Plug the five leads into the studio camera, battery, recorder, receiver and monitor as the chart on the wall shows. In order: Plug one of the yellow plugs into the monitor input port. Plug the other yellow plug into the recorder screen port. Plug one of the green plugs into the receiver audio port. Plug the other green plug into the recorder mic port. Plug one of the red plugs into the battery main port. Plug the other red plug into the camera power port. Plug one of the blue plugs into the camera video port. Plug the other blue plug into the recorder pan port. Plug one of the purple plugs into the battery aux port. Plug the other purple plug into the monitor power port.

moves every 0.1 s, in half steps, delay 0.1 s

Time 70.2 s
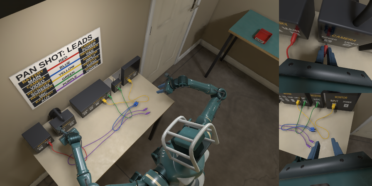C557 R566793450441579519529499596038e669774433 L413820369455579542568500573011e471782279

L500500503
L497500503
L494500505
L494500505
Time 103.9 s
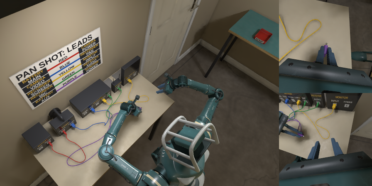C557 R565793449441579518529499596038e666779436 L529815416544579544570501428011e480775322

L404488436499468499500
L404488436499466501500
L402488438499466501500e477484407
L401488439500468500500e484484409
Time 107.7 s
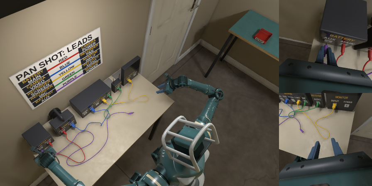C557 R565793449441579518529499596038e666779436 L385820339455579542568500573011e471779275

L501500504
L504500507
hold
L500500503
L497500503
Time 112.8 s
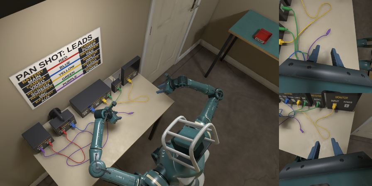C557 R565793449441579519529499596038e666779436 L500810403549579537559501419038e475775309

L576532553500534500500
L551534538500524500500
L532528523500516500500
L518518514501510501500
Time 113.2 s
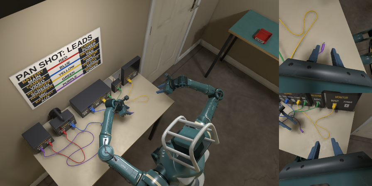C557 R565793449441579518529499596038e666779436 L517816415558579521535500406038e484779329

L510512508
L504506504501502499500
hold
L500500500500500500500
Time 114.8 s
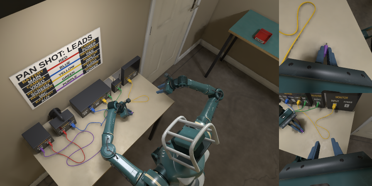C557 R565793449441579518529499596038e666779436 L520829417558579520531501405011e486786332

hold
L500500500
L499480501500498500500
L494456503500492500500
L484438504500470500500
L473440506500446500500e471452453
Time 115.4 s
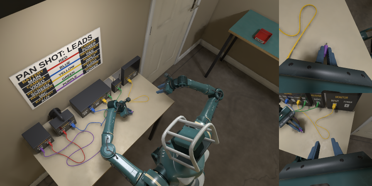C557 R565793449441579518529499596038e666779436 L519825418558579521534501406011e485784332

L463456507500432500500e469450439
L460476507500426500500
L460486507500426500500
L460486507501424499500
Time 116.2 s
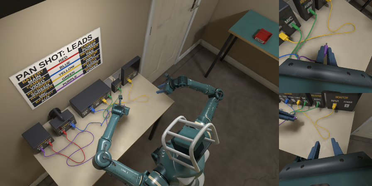C557 R565793449441579518529499596038e666779436 L504813421512579561598501479011e480761315

L461488508500424500500e548434529
L460488510500424500500e554442538
L459488508500424500500
L463488507500426500500
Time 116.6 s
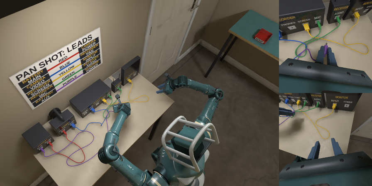C557 R565793449441579518529499596038e666779436 L496810423479579558594501533011e490748321

L470490506500440500500
L479492503500456500500
L489496499500476500500
L497498500
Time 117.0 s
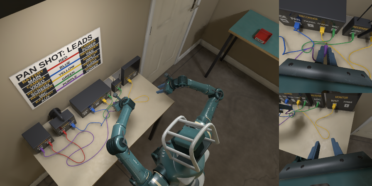C557 R565793449441579518529499596038e666779436 L490808424456579543571501571011e498745329

hold
hold
hold
B500498500
B500494500
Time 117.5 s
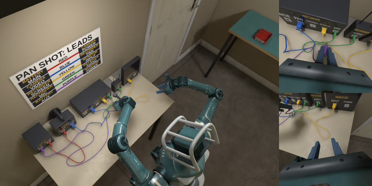C557 R565793449441579518529499596038e666779436 L489808424454579541568501573011e499744330

B500490500
B500486500
B500482500
B500479501
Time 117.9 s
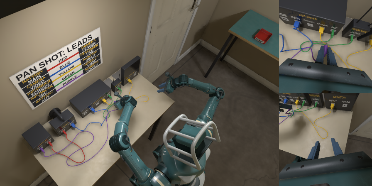C557 R568793452441579518529499596038e669779438 L492808427455579542568501573011e502745333

B500476501
B500472500
B499469500
B499467501
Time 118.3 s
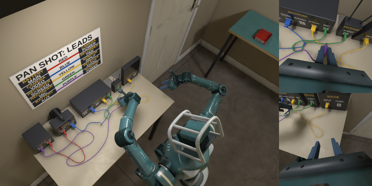C557 R574793459441579518529499596038e676779446 L499808434455579542568501573011e509745340

B500466501
B500464500
B500462500
B500461501
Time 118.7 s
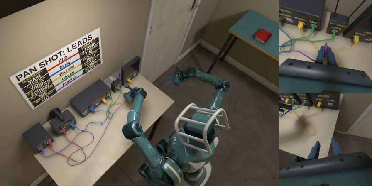C557 R584793470441579518529499596038e685779457 L508808445455579541568501573011e519745351

B500461501
B500461501
B500462501
B500463501
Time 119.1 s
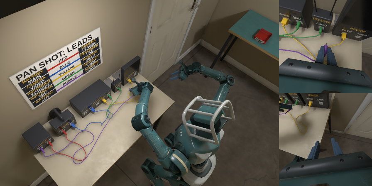C557 R597793484441579518529499596038e699779472 L521808459454579541568501573011e533745366

B499464500
B499465500
B500467500
B500470501
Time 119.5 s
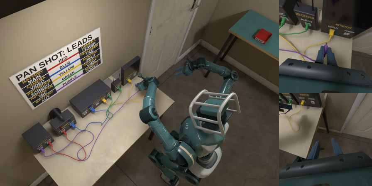C557 R606793494441579518528499596038e707779481 L530808469454579541568501574011e541745375

B500473501
B500475501
B500479500
B500482500
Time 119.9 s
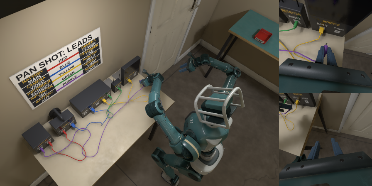C557 R614793503441579518528499596038e715779490 L538808477454579541568501574011e549745383

B500486500
B500490500
B500494500
hold
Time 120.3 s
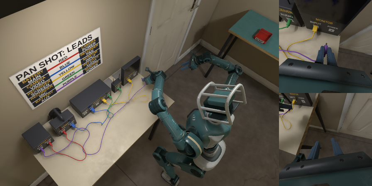C557 R618793508441579518528499596038e719779495 L542808482454579541568501574011e553745388

hold
hold
hold
hold
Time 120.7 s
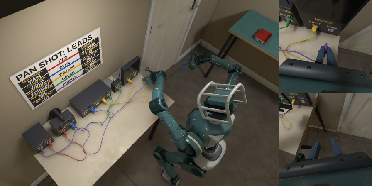C557 R618793508441579518528499596038e719779495 L543808482454579541568501574011e553745388

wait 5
L494514508
L485532522
L472548538
L466554549
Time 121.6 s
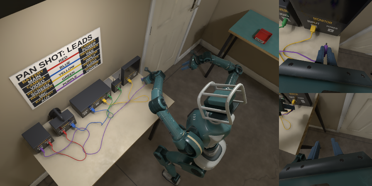C557 R618793508441579518528499596038e719779495 L540812485454579541567501574011e553747390

L469542547
L472524538501502501500
L479508527
L483502518
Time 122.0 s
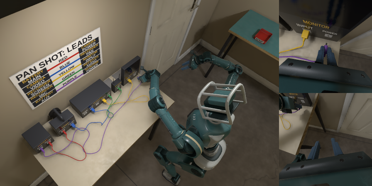C557 R618793508441579518528499596038e719779495 L534820494454579541568501573011e554758398

L488500511
L490500509
hold
L497500503
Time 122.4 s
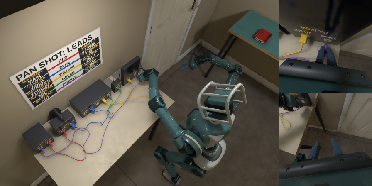C557 R618793508441579518528499596038e719779495 L531820497454579541568501573011e555761400

hold
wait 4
L499500501
L498500504
L497500505
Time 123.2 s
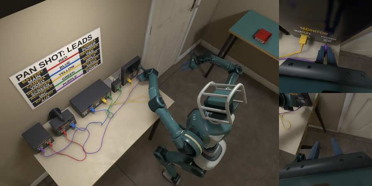C557 R618793508441579518528499596038e719779495 L531820497454579541568501573011e555761401

L497500505
L494500505
L493500507
L493500507
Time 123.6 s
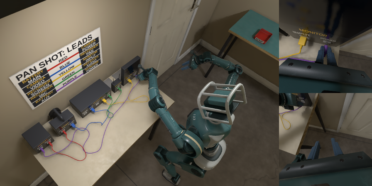C557 R618793508441579518528499596038e719779495 L530820498454579541568501573011e556763402

L493500507
L491500508
L488500511
L487500512
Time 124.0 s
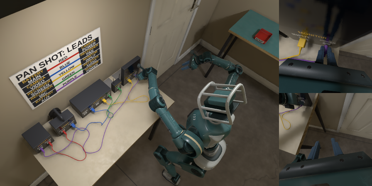C557 R618793508441579518528499596038e719779495 L529820499455579541568501573011e556764403

L485500513
hold
hold
L497500503
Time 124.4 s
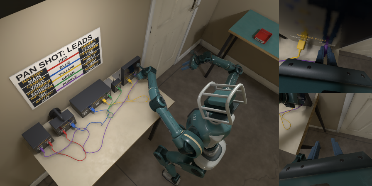C557 R618793508441579518528499596038e719779495 L528820500455580540568501573011e557766404

L503502497
hold
hold
L503500497
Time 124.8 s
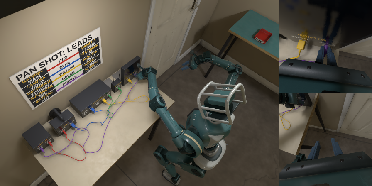C557 R618793508441579518528499596038e719779495 L528820500454578542568501573011e556764403

hold
L503500497499500499516
hold
hold
hold
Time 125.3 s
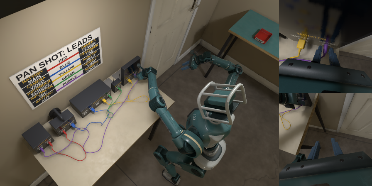C557 R618793508441579518528499596038e719779495 L528820500454579541568501573027e556764403

L501498499
L513480488
L525458474
L539436451
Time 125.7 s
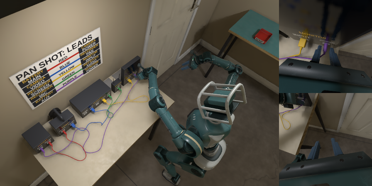C557 R618793508441579518528499596038e719779495 L530817498454579541568501573027e556763402

L543428429
L512434406e472420412
L470452392e459438397
L442466385e452460387
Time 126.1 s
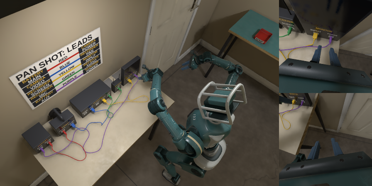C557 R618793508441579518528499596038e719779495 L535803482454578542568501573027e552747389

L437472388e455476387
L434474390e459488386
L432474392e466496388
L432478392e473504387
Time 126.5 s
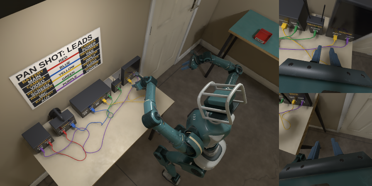C557 R618793508441579518528499596038e719779495 L521797458454578542568501573027e542740364

L432478389e481512386
L435472389e486518386
L441470392e493522396
L452476411e495526416
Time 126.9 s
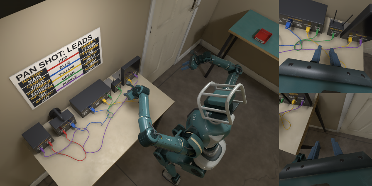C557 R618793508441579518528499596038e719779495 L507791435455579542568500573027e538743340

L465486437e492534443
L479492468e493526471
hold
hold
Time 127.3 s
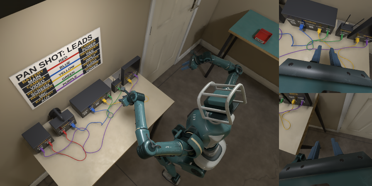C557 R618793508441579518528499596038e719779495 L501788423455579542568501573027e536749326

hold
hold
hold
hold
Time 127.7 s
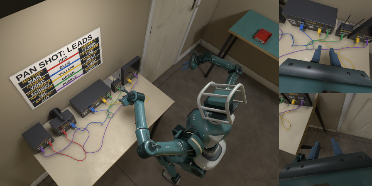C557 R618793508441579518528499596038e719779495 L501788423454579541568501573027e536749326

hold
hold
hold
hold
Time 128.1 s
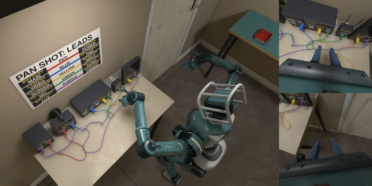C557 R618793508441579518528499596038e719779495 L501788423454579541568501573027e536749326

done
